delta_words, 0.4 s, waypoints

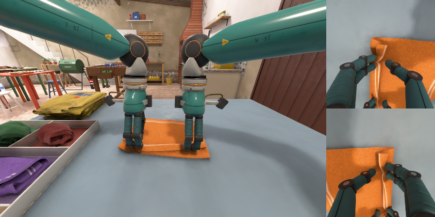R 76 223 265, 0 99 -14, -8 -14 -99, 21, tips 0 -19 145, 12 18 147, -12 19 147. L -73 223 275, -1 99 -13, 8 13 99, 20, tips 0 19 145, 12 -18 147, -12 -18 146. Base. Head 0 24. Camera 250, 0 41 91, 100 0 0

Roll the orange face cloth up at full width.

R right 1 up 1 away 9 tipaway 5 open 20t500490500i500511500m500511500 L up 1 away 10 tipaway 5 tipright 1 open 25t500511500i500487500m500483500 B500500500
